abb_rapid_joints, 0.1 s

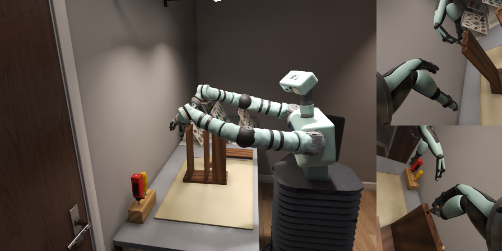R joints 110 27 -61 44 107 -79 30, 678 12 366, 7 5 -100, 82 57 9, 0, tips 13 33 104, 20 45 105, 6 47 104. L joints 100 47 -64 48 132 -68 -11, 708 145 351, 18 -20 -96, -64 72 -27, 81, tips 13 10 103, 17 -89 104, 4 -90 105. Torso joints 230. Base. Camera 357 1437 821, 21 -93 -31, -98 -21 -4
T_ROB_R: MoveAbsJ [109.8,26.7,-61.3,43.7,107.1,-79.2,29.7], vmax, fine, tool0;
T_ROB_R: g_MoveTo 0.0;
T_ROB_R: Set_thumb [13.3,33.5,103.6];
T_ROB_R: Set_index [20.0,45.3,105.0];
T_ROB_R: Set_middle [5.6,46.7,104.3];
T_ROB_L: MoveAbsJ [100.2,47.1,-64.0,47.9,131.6,-67.7,-10.9], vmax, fine, tool0;
T_ROB_L: g_MoveTo 80.6;
T_ROB_L: Set_thumb [12.6,10.4,103.2];
T_ROB_L: Set_index [17.5,-89.1,104.1];
T_ROB_L: Set_middle [3.6,-89.5,105.3];
Set_torso [230.3];
Set_base [0.0,0.0,0.0];

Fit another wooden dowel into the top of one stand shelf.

T_ROB_R: MoveAbsJ [109.1,27.6,-61.5,45.9,106.7,-78.9,30.8], vmax, fine, tool0;
T_ROB_R: g_MoveTo 0.2;
T_ROB_R: Set_thumb [13.2,37.4,102.4];
T_ROB_R: Set_index [19.8,44.1,104.6];
T_ROB_R: Set_middle [5.4,43.9,102.9];
T_ROB_L: g_MoveTo 80.4;
T_ROB_L: Set_thumb [12.6,9.7,103.5];
T_ROB_L: Set_index [17.4,-89.4,104.7];
T_ROB_L: Set_middle [3.6,-89.7,105.3];
